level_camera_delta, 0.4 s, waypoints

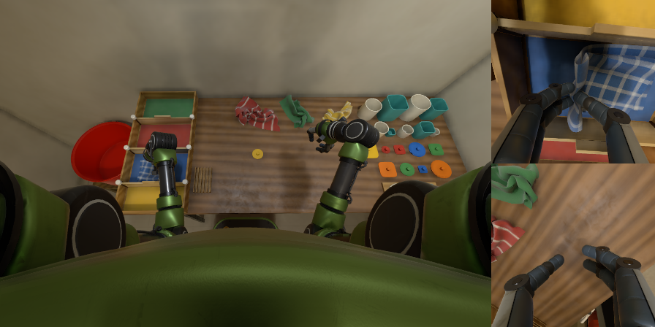R 288 722 370, 0 99 14, 70 10 -71, 26, tips 0 -22 146, 12 21 147, -12 21 147. L -360 844 317, 0 100 0, -100 0 0, 0, tips 0 9 145, 12 -6 146, -12 -5 147. Base. Head 0 69. Camera 905, 0 93 36, 100 0 0

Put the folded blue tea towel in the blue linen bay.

R500500500t500500500i500500500m500500500 L507524499500500500500t500495497i500504498m500506497 B500500500 E500500
